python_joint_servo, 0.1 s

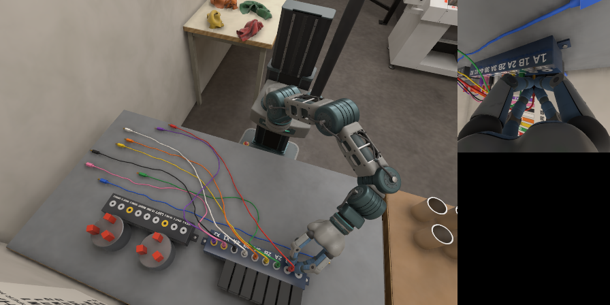R joints -17 -34 52 63 64 27 -19, 753 268 88, 72 -38 -58, 69 46 56, 7, tips 0 -12 158, 13 0 158, 0 14 158, -14 0 158. Torso joints 514. Base. Camera 929 117 806, -52 -22 -83, -42 91 2
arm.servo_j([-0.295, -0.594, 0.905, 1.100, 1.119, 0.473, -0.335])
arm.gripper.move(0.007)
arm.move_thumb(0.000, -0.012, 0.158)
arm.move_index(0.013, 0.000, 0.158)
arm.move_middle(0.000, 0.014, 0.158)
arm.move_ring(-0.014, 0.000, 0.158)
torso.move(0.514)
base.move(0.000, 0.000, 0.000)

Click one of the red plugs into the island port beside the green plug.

arm.servo_j([-0.272, -0.628, 0.909, 1.139, 1.116, 0.431, -0.282])
arm.gripper.move(0.000)
arm.move_index(0.012, 0.000, 0.158)
arm.move_middle(0.000, -0.012, 0.142)
arm.move_ring(0.012, 0.000, 0.142)
